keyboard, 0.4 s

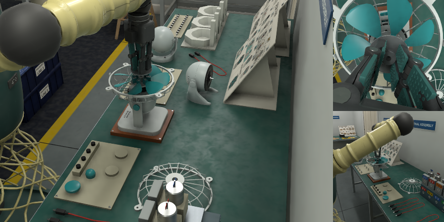R -84 617 1141, 0 100 0, 78 0 -63, 19. Base. Camera 844, 0 57 82, 100 1 0

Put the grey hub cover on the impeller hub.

> f4 x9
